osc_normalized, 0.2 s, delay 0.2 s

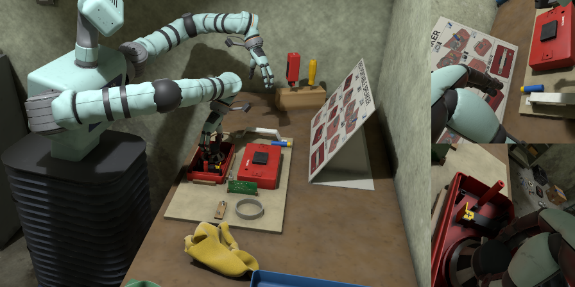R 458 68 63, 2 0 -100, -41 -91 -1, 36, tips 13 13 104, 20 62 105, 5 62 105. L 550 321 202, 0 0 -100, -77 64 0, 81, tips 13 10 103, 18 -89 104, 3 -89 105. Base. Camera 834 -1054 769, -27 82 -50, 95 30 -1

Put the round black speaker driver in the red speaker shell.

[0.002, 0.000, -0.029, 0.000, 0.000, 0.000, 0.47, 0.000, 0.000, 0.000, 0.000, 0.000, 0.000, 0.000, 0.000, 0.000, 0.000, 0.000, 0.000, 0.000, 0.000, 0.000, -1.00, 0.000, 0.000, 0.000, 0.000, 0.000, 0.000, 0.000, 0.000, 0.000, 0.000, 0.000, 0.000]
